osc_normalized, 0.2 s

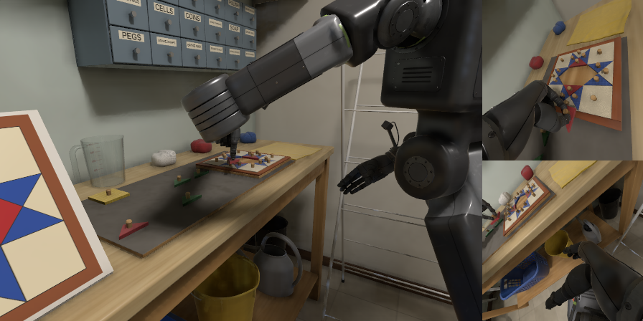R 255 -8 -9, -20 87 -45, 91 0 -42, 96, tips 15 -12 123, 21 106 124, 4 106 125, -13 107 122, -28 104 102. L 461 322 77, -1 1 -100, -96 27 1, 2, tips 15 -34 124, 16 -57 125, 6 -44 69, -10 -41 61, -21 -40 55. Base. Camera -390 665 305, 88 -39 -26, -41 -91 -1

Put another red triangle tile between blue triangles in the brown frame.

[0.000, 0.000, 0.000, 0.000, 0.000, 0.000, -1.00, 0.000, 0.000, 0.000, 0.000, 0.000, 0.000, 0.000, 0.000, 0.000, 0.000, 0.000, 0.000, 0.000, 0.000, 0.000, 0.140, -0.329, 0.004, 0.002, 0.001, -0.506, 1.00, 0.000, 0.000, 0.000, 0.000, 0.000, 0.000, 0.000, 0.000, 0.000, 0.000, 0.000, 0.000, 0.000, 0.000, 0.000, 0.000, 0.000, 0.000]
